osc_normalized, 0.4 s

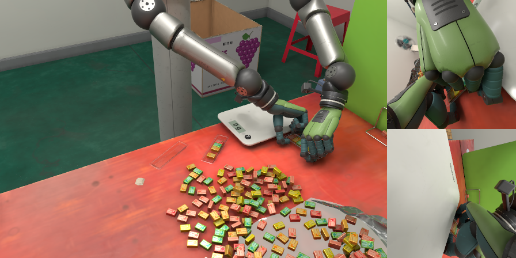R 598 228 1, 65 10 -76, -17 99 -2, 18, tips 17 22 106, 17 67 107, 6 44 69, -10 41 62, -21 40 55. L 677 255 1, 39 16 -91, -34 94 2, 12, tips 17 -27 106, 18 -65 108, 6 -44 69, -10 -41 61, -22 -40 55. Camera 1249 -231 623, -77 19 -61, 25 97 -1

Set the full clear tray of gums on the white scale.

[-0.008, -0.004, 0.090, 0.000, 0.000, 0.000, 0.67, 0.000, 0.000, 0.000, 0.000, -0.008, 0.001, 0.000, 0.000, 0.000, 0.000, 0.000, 0.000, 0.000, 0.000, 0.000, 0.000, -0.001, 0.087, 0.000, 0.000, 0.000, 0.81, 0.000, 0.000, 0.000, 0.000, 0.000, 0.000, 0.000, 0.000, 0.000, 0.000, 0.000, 0.000, 0.000, 0.000, 0.000]
